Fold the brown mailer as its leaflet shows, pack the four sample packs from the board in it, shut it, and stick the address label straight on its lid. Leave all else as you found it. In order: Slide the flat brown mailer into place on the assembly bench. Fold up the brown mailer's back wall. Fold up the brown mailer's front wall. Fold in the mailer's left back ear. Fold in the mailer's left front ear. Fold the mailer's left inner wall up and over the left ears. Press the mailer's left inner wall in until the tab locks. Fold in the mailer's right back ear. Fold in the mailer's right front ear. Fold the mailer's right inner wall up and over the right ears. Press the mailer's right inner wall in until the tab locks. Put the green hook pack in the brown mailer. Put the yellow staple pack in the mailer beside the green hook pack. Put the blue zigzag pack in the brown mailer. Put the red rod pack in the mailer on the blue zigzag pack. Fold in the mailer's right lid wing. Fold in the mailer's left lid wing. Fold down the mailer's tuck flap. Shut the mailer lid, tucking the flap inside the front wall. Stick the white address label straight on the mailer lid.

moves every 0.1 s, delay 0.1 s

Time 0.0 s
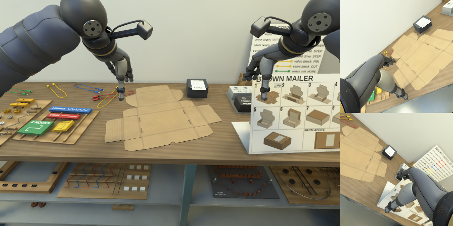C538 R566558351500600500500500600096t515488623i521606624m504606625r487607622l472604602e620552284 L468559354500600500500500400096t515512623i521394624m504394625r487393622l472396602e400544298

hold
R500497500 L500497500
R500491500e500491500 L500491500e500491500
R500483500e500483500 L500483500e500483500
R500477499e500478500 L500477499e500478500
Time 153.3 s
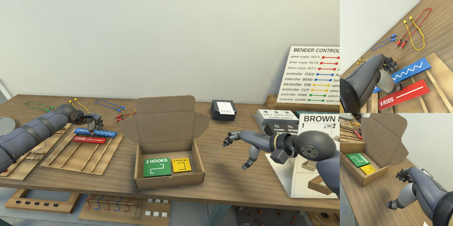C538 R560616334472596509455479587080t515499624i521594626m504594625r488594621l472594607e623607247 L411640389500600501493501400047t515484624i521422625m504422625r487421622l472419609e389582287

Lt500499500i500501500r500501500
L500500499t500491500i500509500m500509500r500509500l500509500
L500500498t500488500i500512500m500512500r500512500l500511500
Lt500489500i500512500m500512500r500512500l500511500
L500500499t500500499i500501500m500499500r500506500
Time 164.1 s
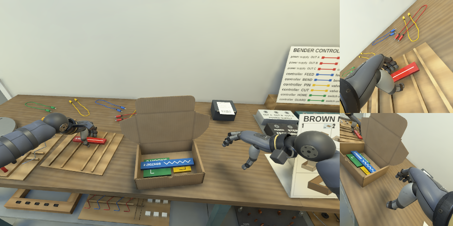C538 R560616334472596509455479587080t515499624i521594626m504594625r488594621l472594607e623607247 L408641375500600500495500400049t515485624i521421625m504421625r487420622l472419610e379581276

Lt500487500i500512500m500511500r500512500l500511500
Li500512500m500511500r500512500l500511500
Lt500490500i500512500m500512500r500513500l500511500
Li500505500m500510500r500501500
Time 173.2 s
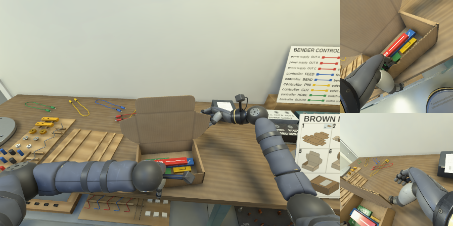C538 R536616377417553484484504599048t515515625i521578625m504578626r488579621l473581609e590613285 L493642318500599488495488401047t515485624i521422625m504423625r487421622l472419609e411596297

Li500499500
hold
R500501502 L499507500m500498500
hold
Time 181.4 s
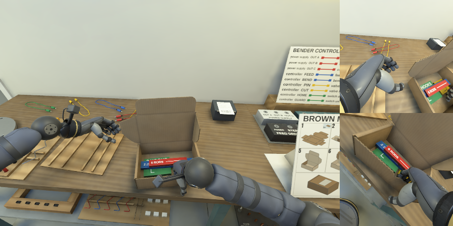C538 R511643321502600491478509597047t515515625i520577624m504578625r488579622l473581609e591616282 L447616364575567497502494400048t515485624i521422626m504422625r487421622l472419609e376585269

R501508499i501502501 L533504525501498485500
L533503510500499487500
Ri501504502 L517501502
Rm499503502
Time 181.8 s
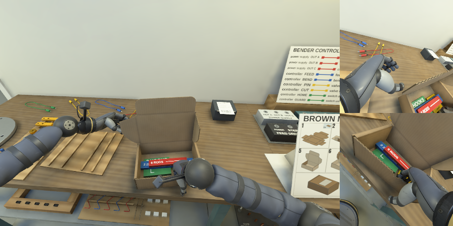C538 R511643321501600491478509597047t515515625i521576625m504577625r488579622l473581609e591616281 L458616370585553498502494400048t515485624i521422626m504422625r487421622l472419609e382592275

Ri501505502
Ri501505501
Rm499503501
Ri501506501
L501503502
Ri502507501
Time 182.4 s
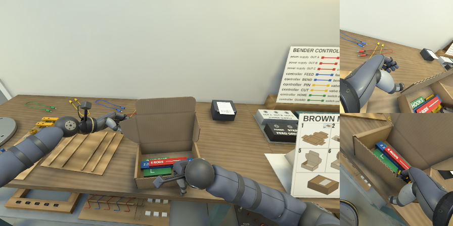C538 R511642321501600491478509597047t515515625i520576626m504578626r488579622l473581609e591616282 L458616370585553499502495400048t515485624i521422626m504422625r487421622l472419609e382592275

Ri502507500
L499501502
hold
Ri502507501m500503501 L500501500
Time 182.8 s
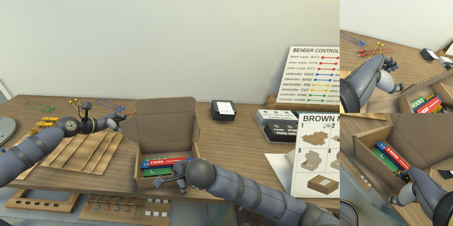C538 R511642321501600491478509597048t515515625i521577625m504578625r488579622l473581609e591616282 L458616370585553499502494400048t515485624i521422626m504422625r487421622l472419609e382592275

L502501490
Ri501507501 L503502479
L505503475
Ri501508501 L507504475500501499500e489493486
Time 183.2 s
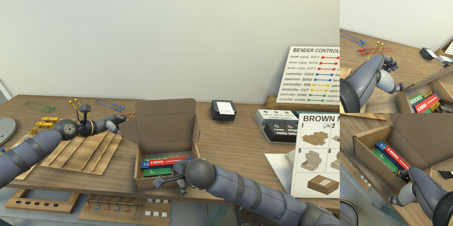C538 R511642321501600491478509597048t515515625i521577625m504579625r488579622l473581609e591616282 L459617363585553499502495400046t515483624i521422626m504422625r487421622l472419609e378591270

Ri501508500 L511504478
L517504481t501506500
L523502488t501509501
L525499495t501511501
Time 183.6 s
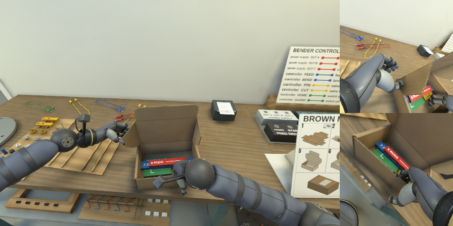C538 R511643321502600491478509597048t515515625i521577625m504579625r488579622l473581609e591616281 L466618354585553499502495400043t514480624i521422626m504422625r487421622l472419609e377589267

Ri501509501 L518498499500500500500t501510501
Lt502506500
Rm500502501
Ri500509501 Lt503501500
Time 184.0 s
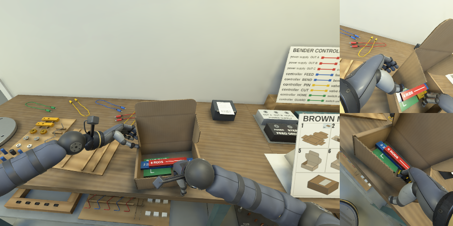C538 R511643321502600491478509597048t515515625i521578625m504579625r488579622l473581609e591616282 L470617354585553499501495400052t514489624i521422626m504422625r487421622l472419609e378590269

hold
Rm501502501 Lt503499500
L503498502t501495500i500506500m500505500r500506500l500506500
L509493503t501494500
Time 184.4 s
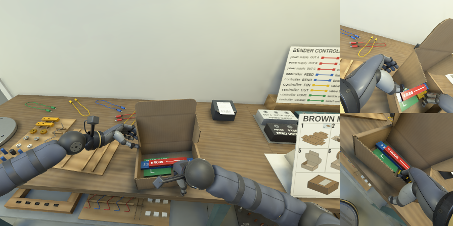C538 R511643321501600491478509597049t515515625i521578625m504579625r488579622l473581609e591616282 L470617354585553499501495400051t515488624i521422626m504422625r487421622l472420609e378590269

L513492504t501495500i500506500m500505500r500506499l500506500
Rm500501501 L512495505t502495500i500506500m500505500r500506499l500506500
L510498505i500506500m500505500r500506500l500506500
L508500505t502500500i500501500m500505500l500505500
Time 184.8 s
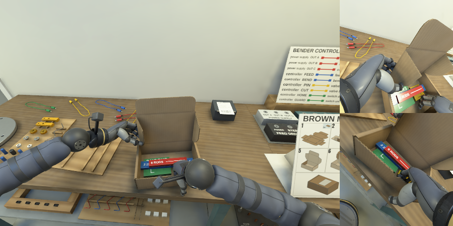C538 R511643321501600491478509597048t515515625i521578625m504579625r488579622l473581609e591616281 L475614355585553499501495400038t513483624i521430626m504430625r487430621l472429609e380591272

Ri501510500m500501501 L508500505t502494500i500504499m500501500r500505500l500504500
L507501505t503478496i500511497m500503499
L505501505t503480496
L504501504t503483497i499510498m500505499r501503499l500503500
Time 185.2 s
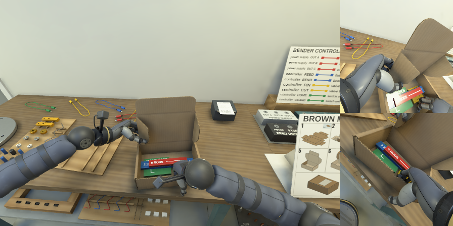C538 R511643321501600491477509597049t515515625i521578625m504579625r488579622l473581609e591616282 L478614356585553499502495400020t515470623i521436624m504433625r487435622l472433609e382592274

L504501504t501490498i499511498m500506499l500505500
Rm500501501 L504501504t501491498i500511497m500506499
L504501504t501490497i500511497m500505499r500501500l501505500
L503500504t501489496i500509497m500505499l500504500
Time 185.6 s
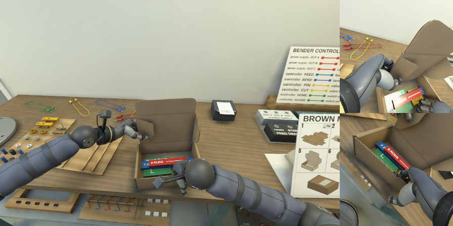C538 R511643321502600491477509597049t515515625i521579625m504579625r488579622l473581609e591616281 L479614357585553499502495400007t515464622i521444623m504439624r488437621l472438609e383593275

L502500504t501488496i500508498r500501500l500504500
Rm500500501 Lt501487496i500509498m500504500r500501500
Lt502485495i499511497r500501500l500502500
Lt502483494i499513496m500505499r500502500l500503500
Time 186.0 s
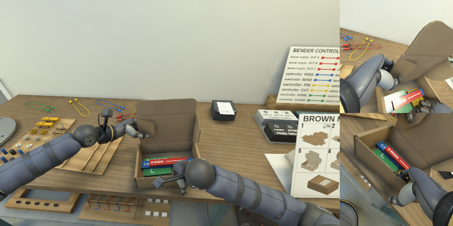C538 R511643321502600491478509597049t515515625i521579625m504579625r488579622l473581609e591616281 L479614358585553499502495400004t514463622i521445624m504443624r488438621l472443609e384593276

Ri501508501 Lt502481493i499514495m500506498l500503500
L502501501t502479492i499515494m500507498r500502500l501503500
Lt502477490i499516493m500508497r500502500
Rt500497500i501512501m500504501r500504500l500504500 Lt501487495i499509496m500504498r500501500l500501500
Ri501513501 L502501500t500499500i499500500m500500499r500499500l500499500
Ri501513500m500505501 L501501499t500501500i499498500m500498500r500497500l500498500
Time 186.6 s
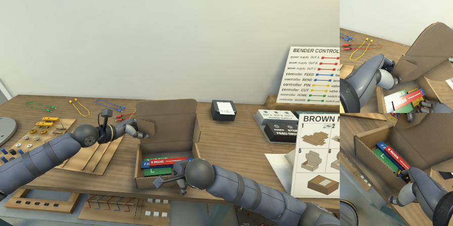C538 R511642321501600491478509597050t515514625i521579626m504579626r488581622l473583609e591616281 L479614358585553499502495400003t514464623i522447624m504445624r488441621l472445609e384593276

Ri501513499m500505500 L499502498t501502500i500497500m500497500r500496500l500498500
Ri501513499 L498502498t501503500i500496500m500496500r500495500l500498500
L496502497t501507500i500490500m501492500r500492500l499490500
Ri501513500 L495502497t501517501i500481500m501485500r500488501l500479499
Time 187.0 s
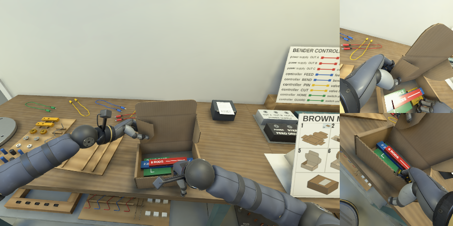C538 R511643321501600491477509597054t515512625i521581625m504581625r488583622l473585609e591617281 L479614357585553499501495400013t513468623i522441625m504439624r488436621l472440610e382593275

Rm500504501 L493502498t502528500i500472499m501479500r500482501l501471498
L489501499t502533498i499477499m500473499r500480500l500475498
L480501499t502527497i499488500m500484500r500487500l501488499
R500503501 L473501499t500506500m499494501l501499500
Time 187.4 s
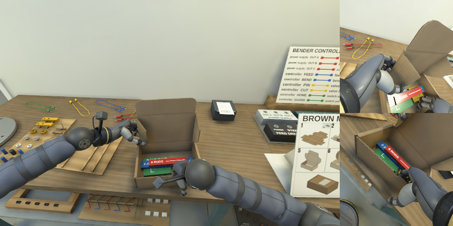C538 R511643321501600491477509597054t515512625i521581625m504582625r488583622l473585609e591617282 L474614355585553499502495400073t515500623i521412624m504412624r488414622l472408608e379591271

R500490500 L471501499t500492502i500501501m500502501l501502501
R500473500 L477505500497501499500t499488502
R499456500499501499500i499494500m500499500 L490511501491504496500m500501500
R497449499i499490500m500497499e488476529 L500514501487506494500e508506509
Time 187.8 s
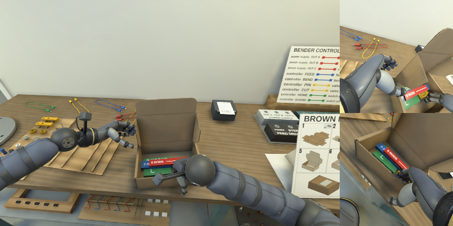C538 R511634320502599489478511597062t515512625i522593625m504585626r488583622l473585609e588613286 L464616354586552496500491400070t515497624i521412625m504412625r488411622l473409609e376589266

R493448501501501500500i499490500e491462536 L503514503487507493500
R489449503503503500500i500495500e490452538 L503515504487507493500
R485450503504504501500e487448535 L502516503486507493500
R482450503504504501500e485442532 L503514501488504492500
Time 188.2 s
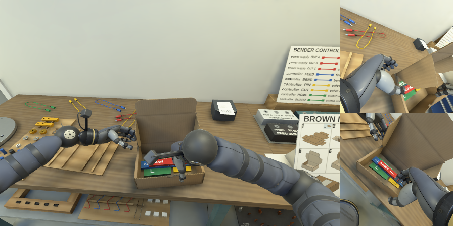C538 R507611320502600493481508598055t515512625i521582625m504582625r488583622l473585609e583594302 L465622354589539477488471405068t515495624i521412625m504412625r488411622l473410609e382594272

R481451503504504501500e484438527 L506513499494499490500
R480452504505504501500e482437520 L508510497500494490500
R480453507505504501500e482436513 L508505496505491491500
R481454511503504501500 L508502496508489492500
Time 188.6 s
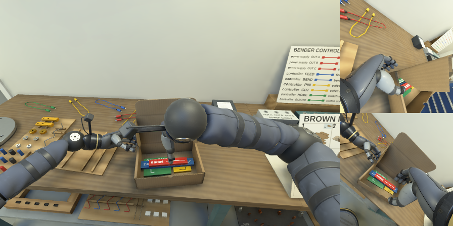C538 R499590323500600500488500599055t515512625i521582625m504582625r488583622l473585609e576566311 L468626354594524477486467406068t515495624i521412625m504412625r488411622l473410609e384601269

R481457518502503500500e487437501 L509501496508487493500
R481462527501502500500e494431495 L509502496508487493500
R483465535499501501500e491446492 L509501496509488492500
R484473541498500501500e488465494 L507500497507490494500
